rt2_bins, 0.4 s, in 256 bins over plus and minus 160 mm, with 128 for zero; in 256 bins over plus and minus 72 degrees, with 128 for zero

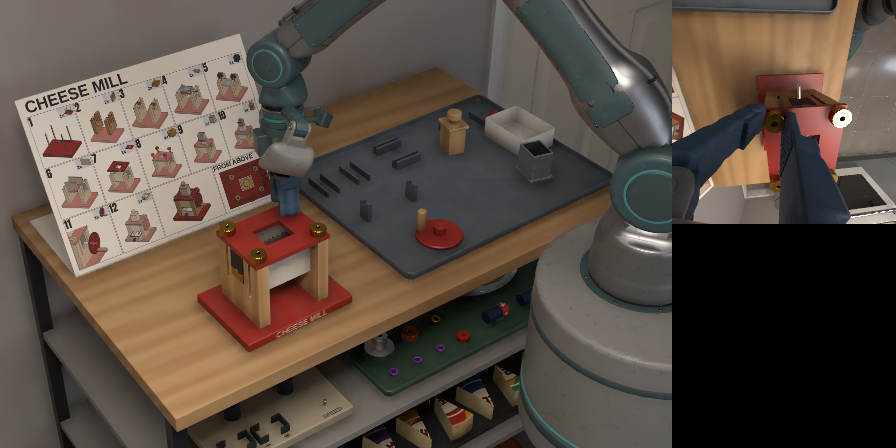R 466 328 153, -11 3 -99, -96 26 11, 24. Base. Camera -759 1073 1165, 67 -45 -59, -56 -83 1

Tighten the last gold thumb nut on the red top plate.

0 130 131 128 128 128 81 255 128 128 128
